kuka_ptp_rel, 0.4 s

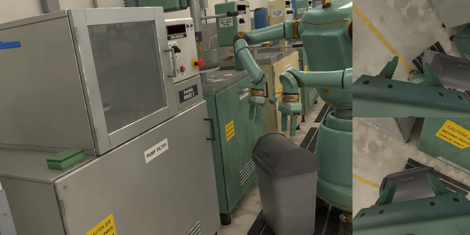R joints 107 26 -130 111 -139 63 90, 472 -109 631, 21 -3 -98, -13 -99 0, 80. L joints 67 49 -66 108 91 -105 80, 512 271 668, 12 -2 -99, -12 -99 0, 65. Torso joints 150. Camera 1253 1490 1117, -22 -95 -24, -96 26 -14

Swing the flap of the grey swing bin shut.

END
